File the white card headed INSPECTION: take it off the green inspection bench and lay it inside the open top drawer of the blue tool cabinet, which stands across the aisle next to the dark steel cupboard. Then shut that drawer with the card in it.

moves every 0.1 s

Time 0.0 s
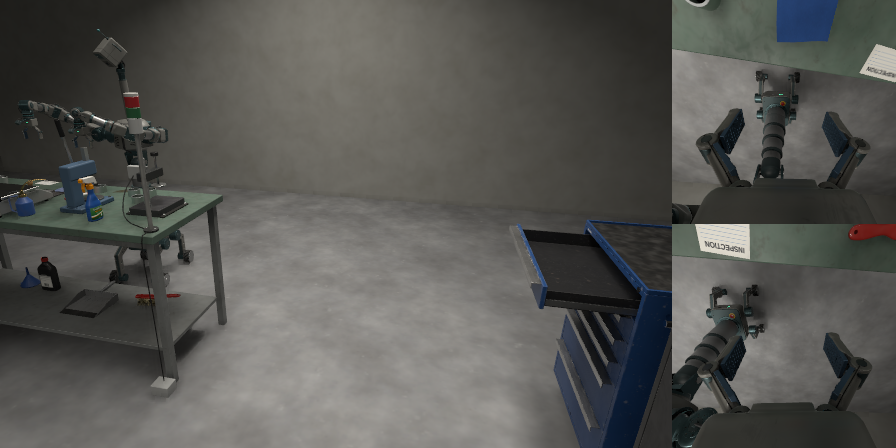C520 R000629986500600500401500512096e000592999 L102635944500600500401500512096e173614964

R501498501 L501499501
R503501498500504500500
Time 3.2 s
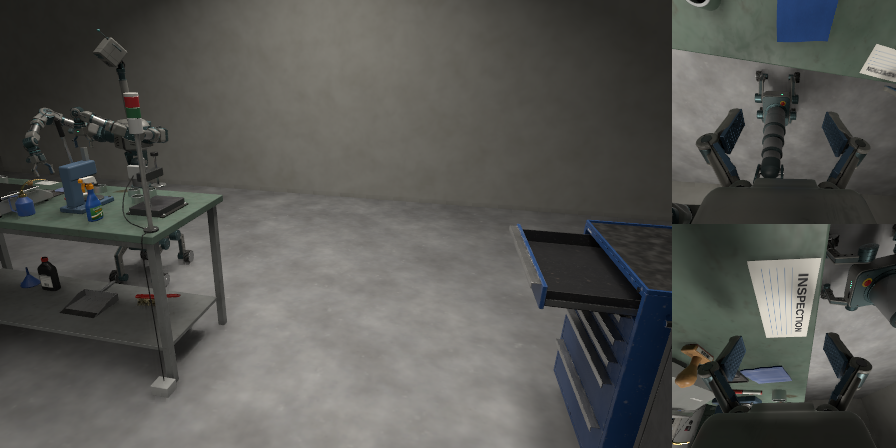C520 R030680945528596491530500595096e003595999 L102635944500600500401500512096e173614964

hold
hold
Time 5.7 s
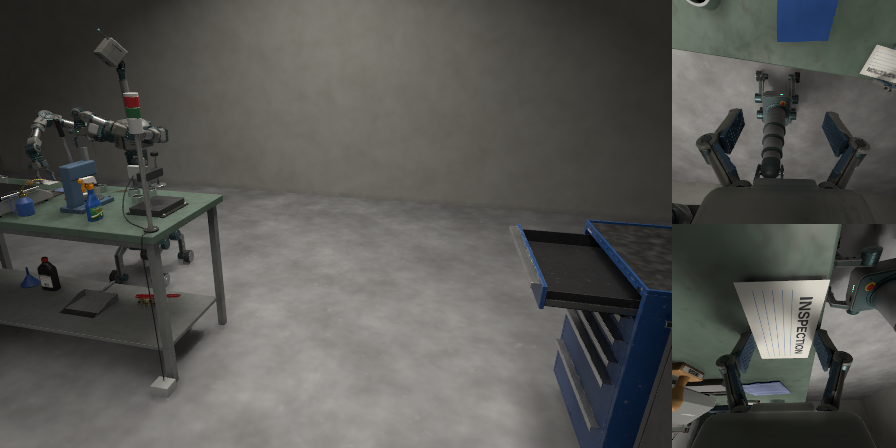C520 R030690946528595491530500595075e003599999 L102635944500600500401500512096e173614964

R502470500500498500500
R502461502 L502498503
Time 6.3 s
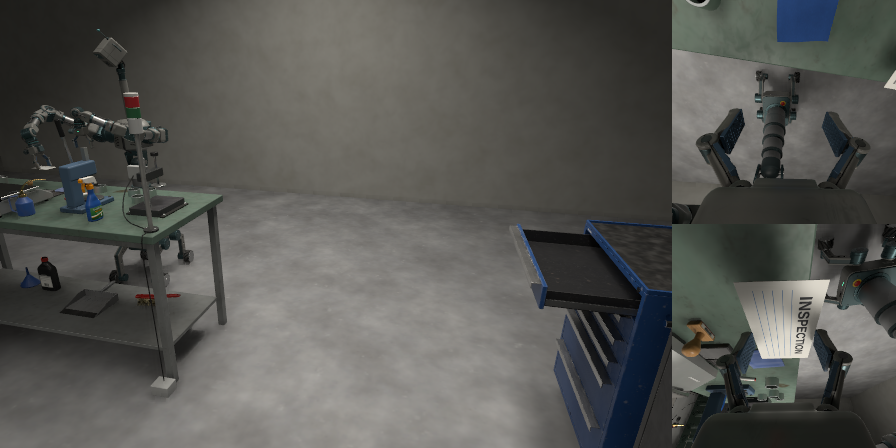C520 R030664947529595493522500597075e003591999 L102635944500600500401500512096e173614964

R502461502500491500500
R502469502501491501500
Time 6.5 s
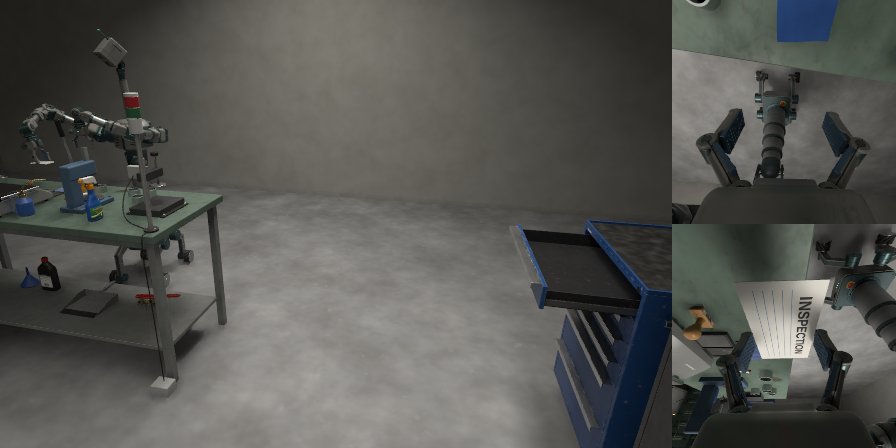C520 R030658947529595494517501598075e004589999 L102635944500600500401500512096e173614964

R502483501500494501500
R501493501500498500500
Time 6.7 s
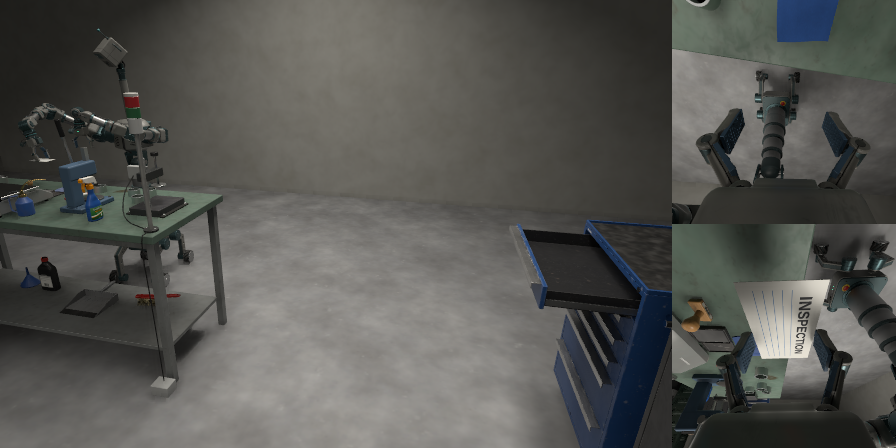C520 R031654947529596496512501599075e005588999 L102635944500600500401500512096e173614964

hold
R501499501
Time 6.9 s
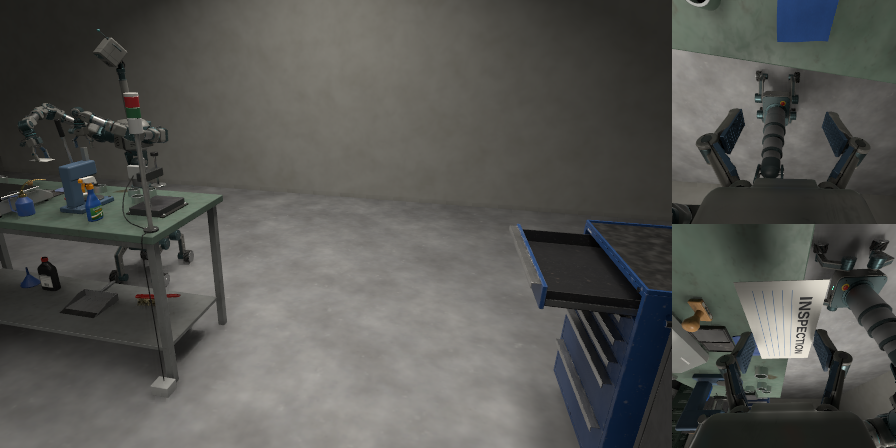C520 R030653947529596496512500599075e005588999 L102635944500600500401500512096e173614964

hold
hold
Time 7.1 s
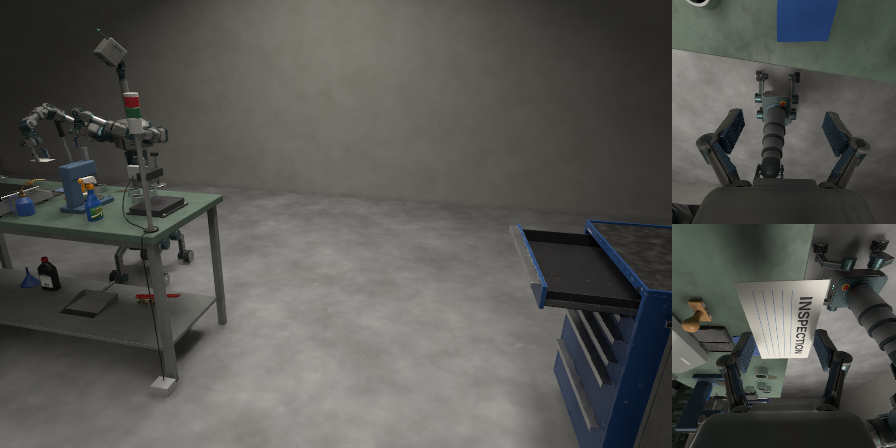C520 R030654947529596496512500599075e005588999 L102635944500600500401500512096e173614964

B500502501
B501508505
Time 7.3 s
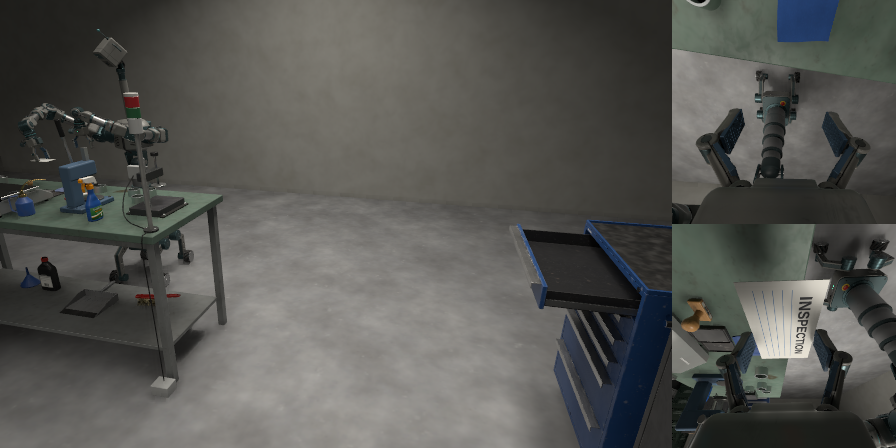C520 R031654947529595496512500599075e005588999 L103635944501600500401501512096e173614964

B503516510
B504525514
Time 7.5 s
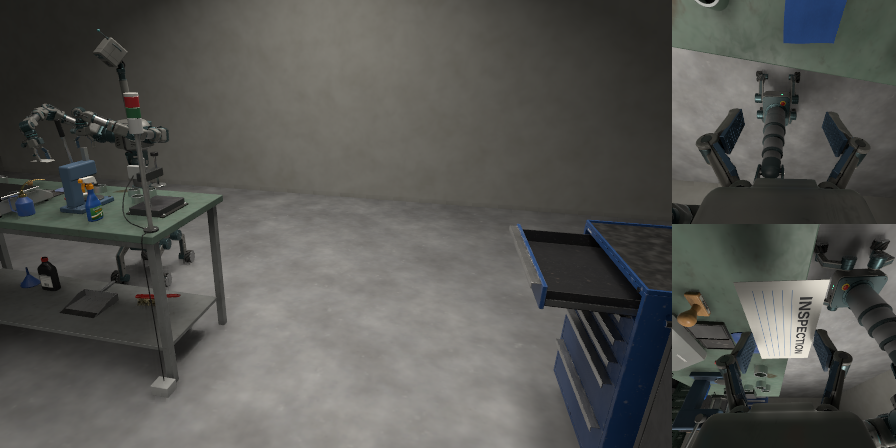C520 R036654944530595496511500599075e009588999 L108635943501600500401501510096e178614964

B505533519
B506541524
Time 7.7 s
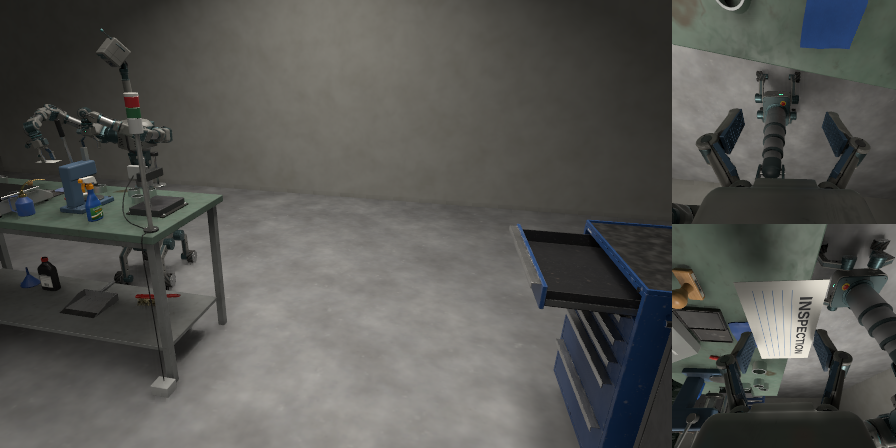C520 R048654939530595498507500600075e017587999 L120635940501600500400501507096e188615963

B507547529
B507553533
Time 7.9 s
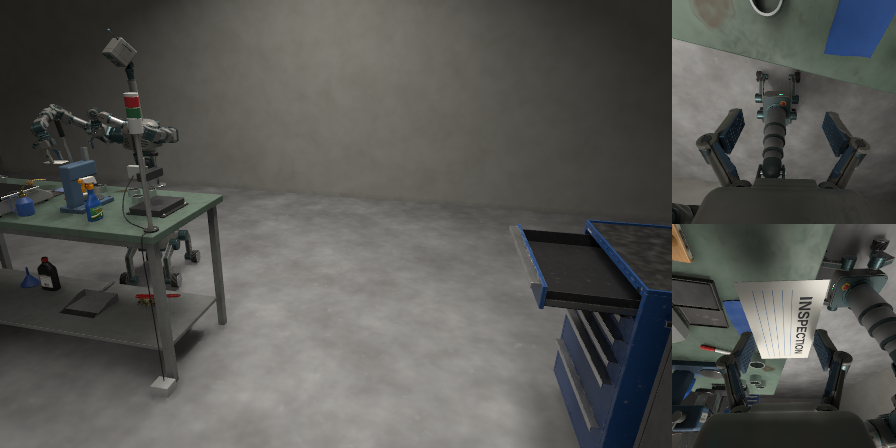C520 R065654932529596499503500600075e029587999 L137635937501600500400501502096e203615963

B507558535
B508563538
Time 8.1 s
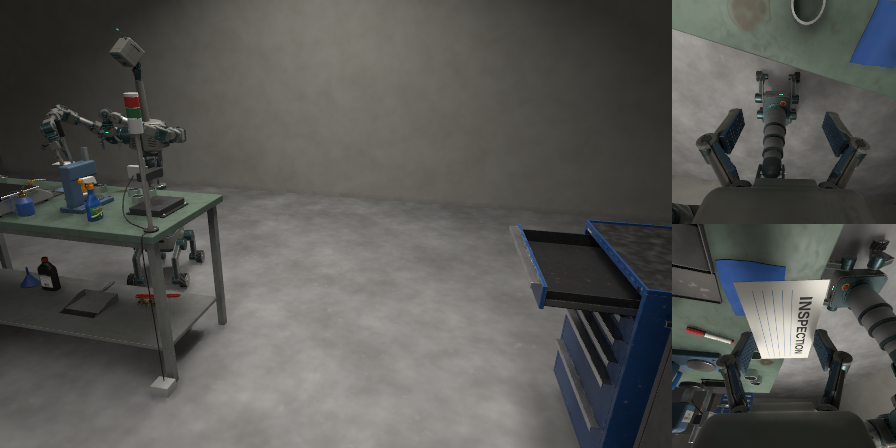C520 R085654926529596501497500600075e044587999 L156635934500600500400500497096e220615964

B509565540
B509568542
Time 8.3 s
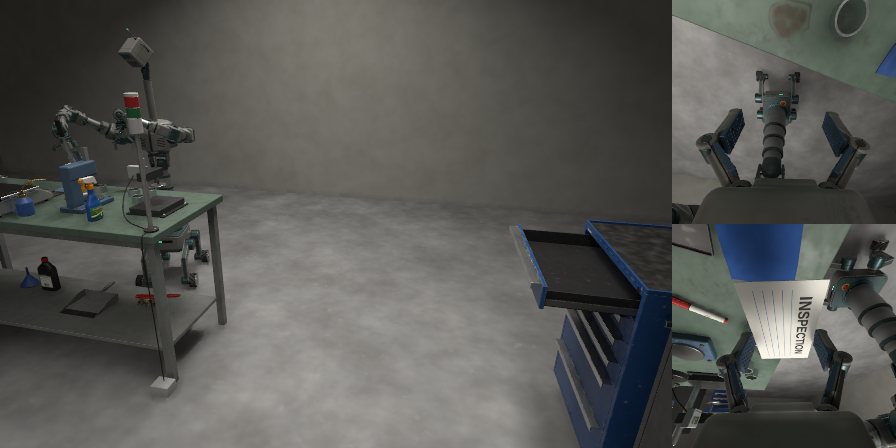C520 R108654919529596503491500600075e062587995 L179635932500600500400500491096e239615965

B509569542
B509570542
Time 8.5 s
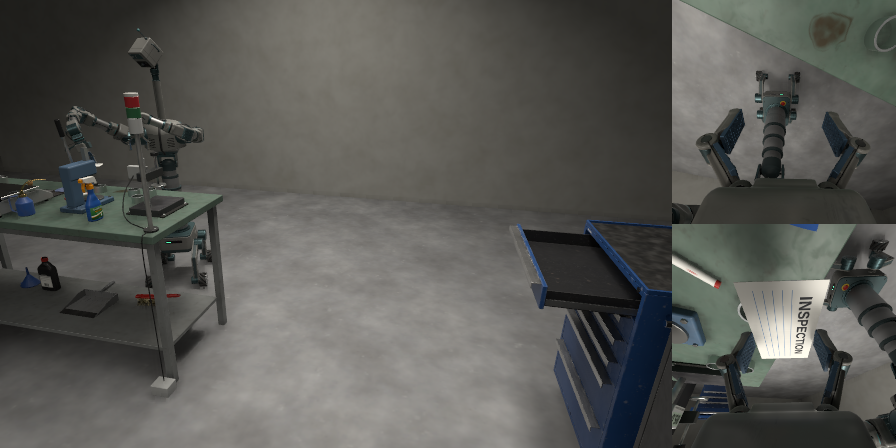C520 R132654914529596505485500599075e081587987 L202635931500600500401500484096e260615969

B509569542
B508568541
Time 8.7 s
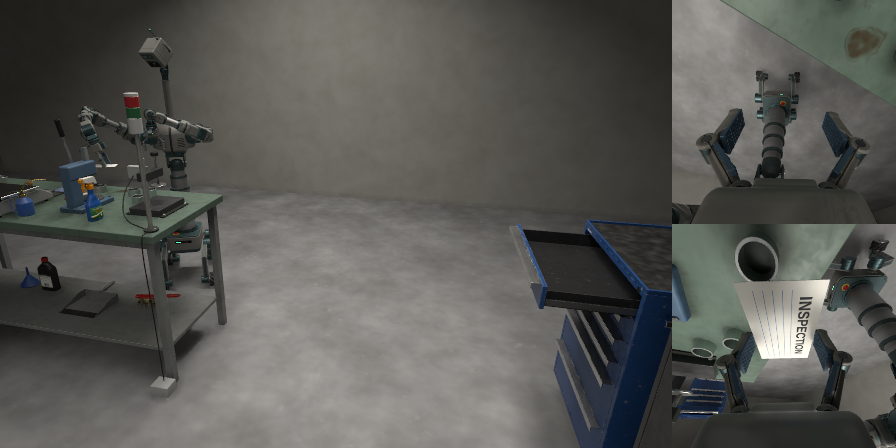C520 R156654911529596506478500598075e100588980 L225635932500600500402500478096e280614973

B508564539
B508560537
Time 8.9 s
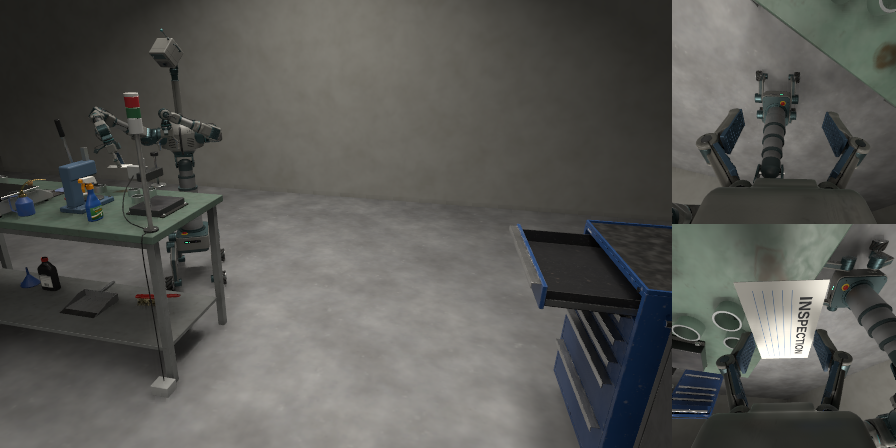C520 R179653909528596508473500596075e119588975 L246635935500600500404500472096e298614979

B508555534
B507550530
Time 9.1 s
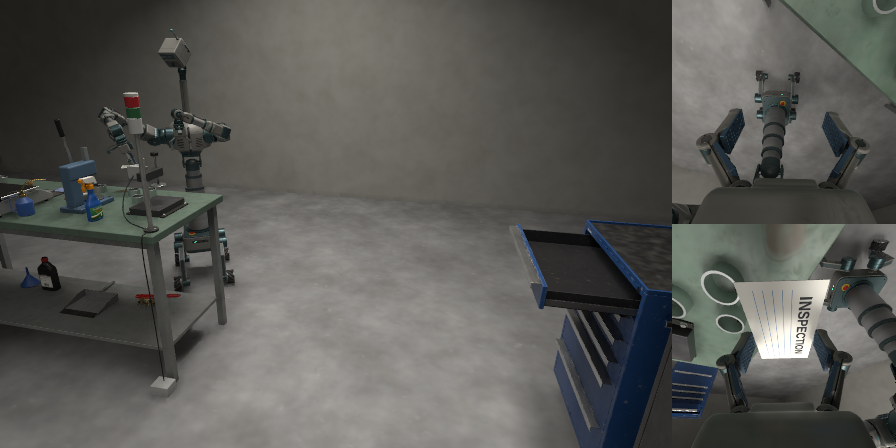C520 R198654908528596509468500595075e135588971 L264635937500600500405500468096e314614984

B506543526
B505535522
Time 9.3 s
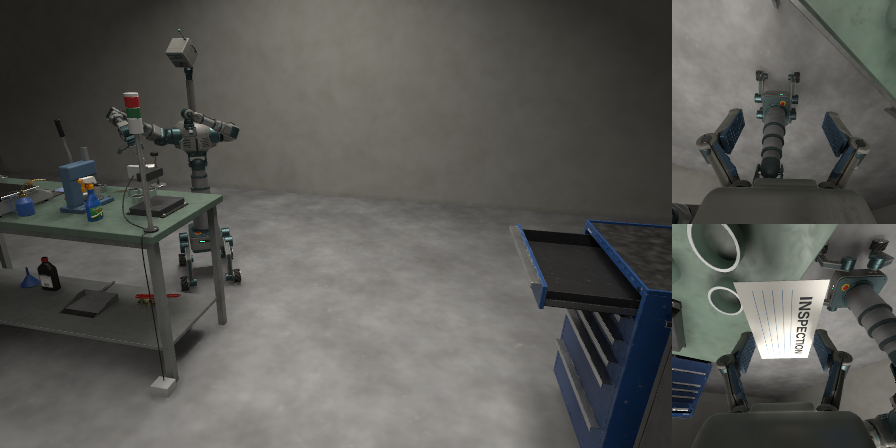C520 R209654909527596510465500594075e148588969 L274635939500600500406500465096e326614989

B504527517
B503520513
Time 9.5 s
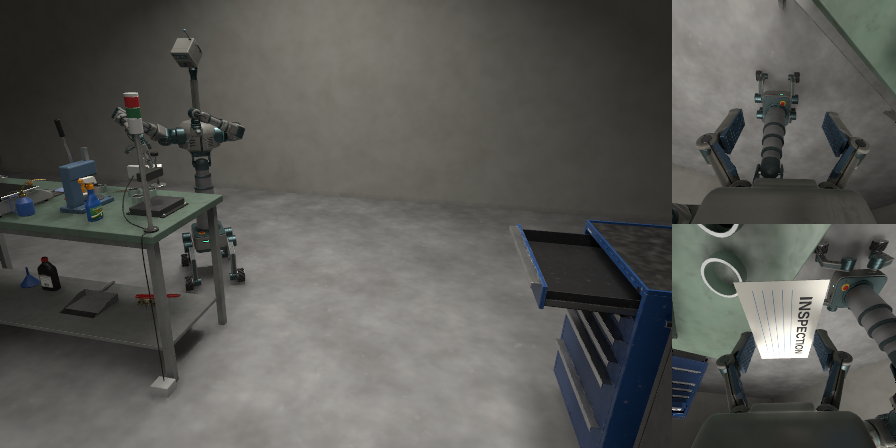C520 R222653909527596511462500593075e157588968 L286635942500600500407500462096e334614993

B501512507
B501505503
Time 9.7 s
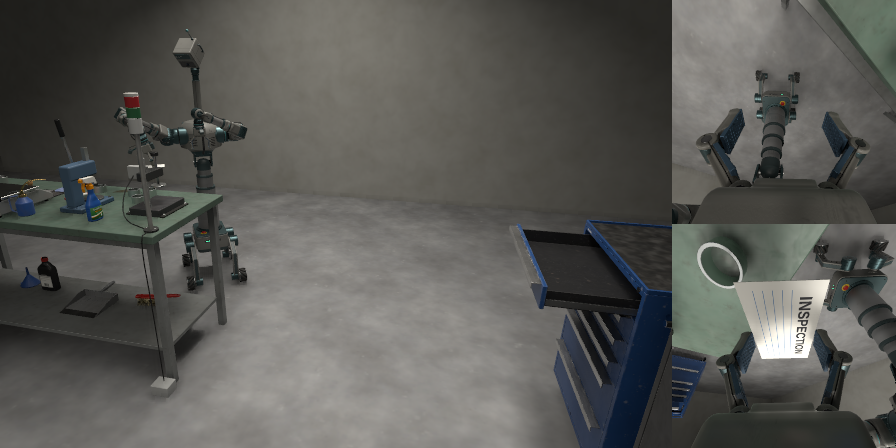C520 R225653910527596511462500592075e161588967 L289635943500600500408500461096e338614994

B505503503
B511506506
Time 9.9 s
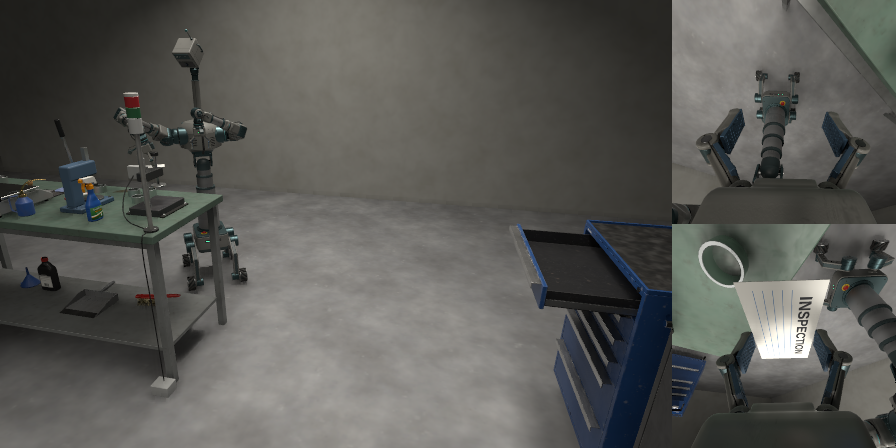C520 R225653909528595511461501592075e162588966 L288635942501600500408501461096e339614994

B518511510
B524516515
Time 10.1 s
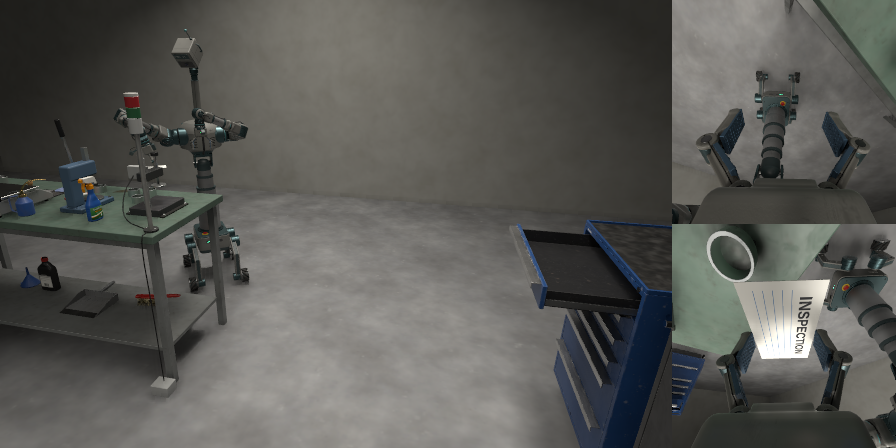C520 R231654904528595512459500591075e167588962 L293635939501600500409501459096e343614993

B530521519
B535525522
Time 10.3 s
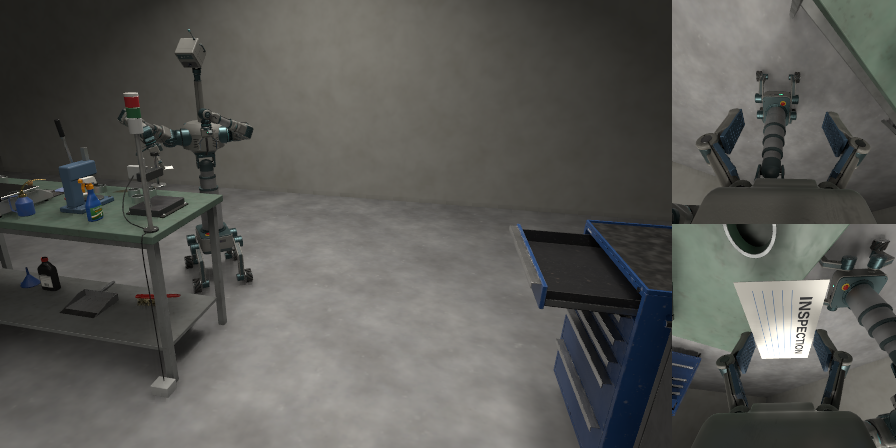C520 R244654899527595513457500590075e177588956 L306635936501600500410501456096e353615992

B541527526
B545529529
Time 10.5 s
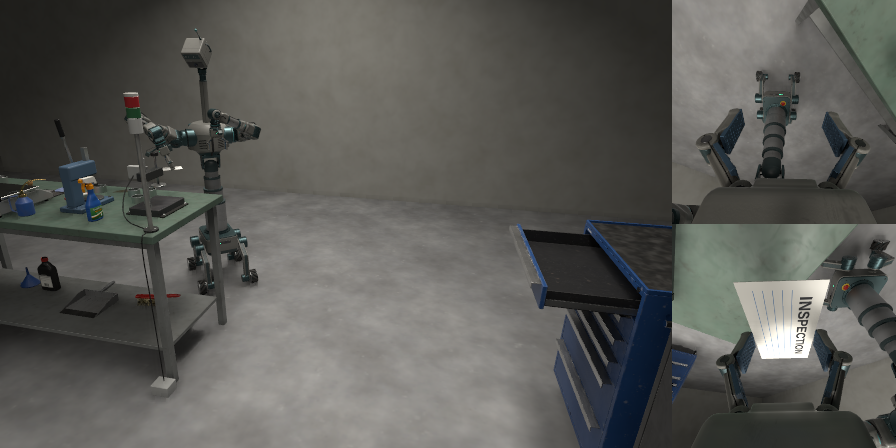C520 R261653894526596513453500588075e190587947 L321635933500600500412500452096e364615990

B549532531
B552535533
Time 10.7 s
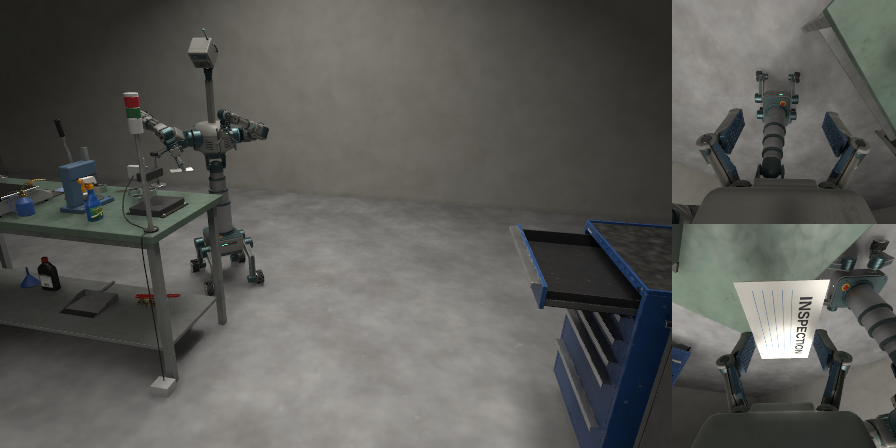C520 R279654887525596515449500586075e205588937 L337635929500600501414500448096e378615989

B555537535
B557538536
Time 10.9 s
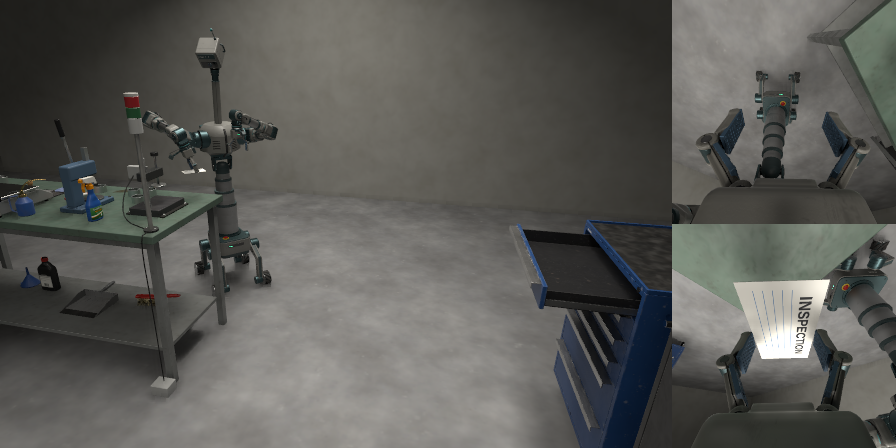C520 R301654880525596516444500583075e224588927 L356635925500600501417501444096e393615987

B559540538
B559541538
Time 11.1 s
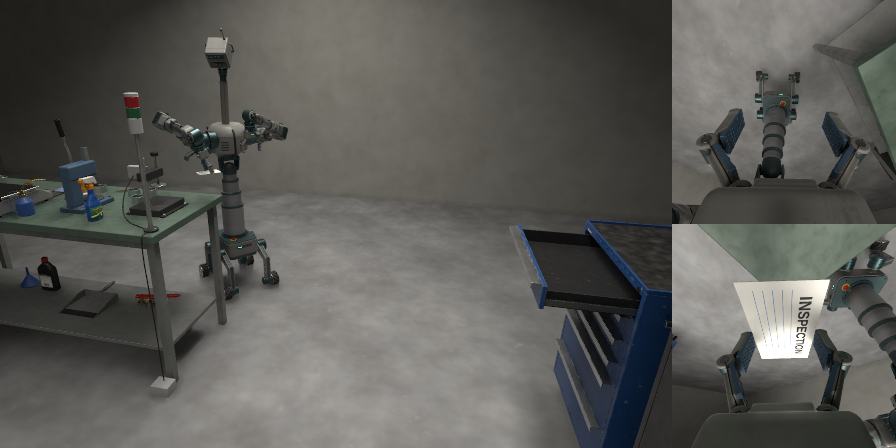C520 R324654875524596518439500580075e244588917 L377635923500600501421500439096e410615987

B559541538
B558540538
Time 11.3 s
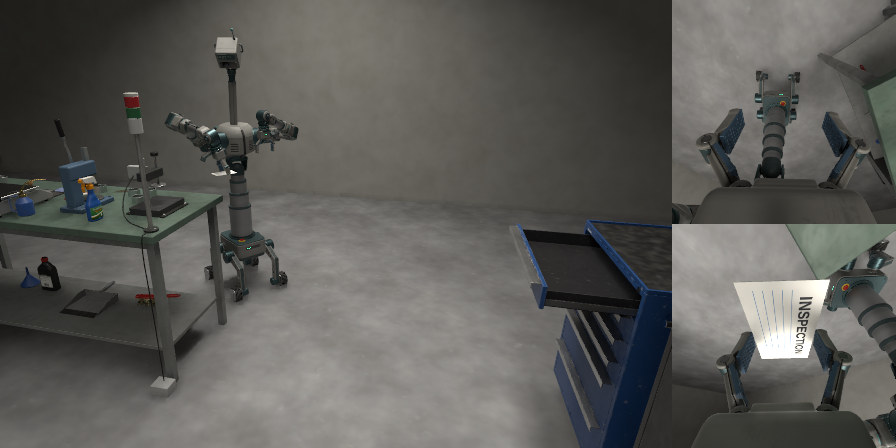C520 R342654871523596519436500577075e265588908 L393635922500600501423500436096e427615987

B556539537
B555537535
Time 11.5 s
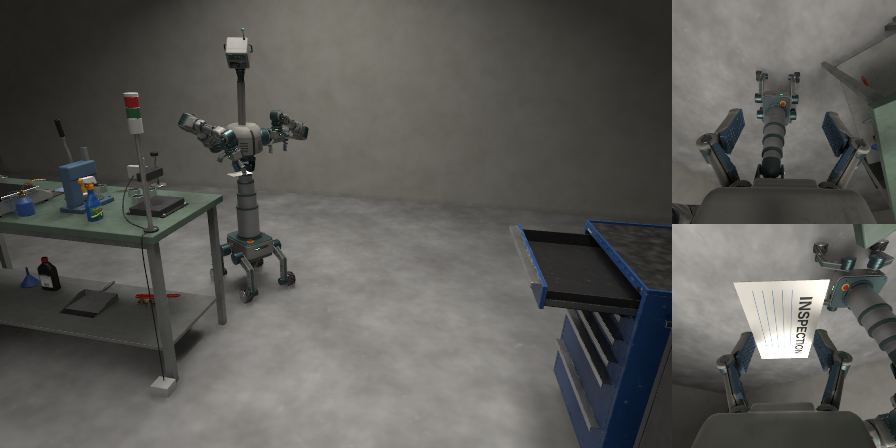C520 R370654868521596520431500572075e286588901 L418635922500600500428500431096e443614989

B552535533
B548532531
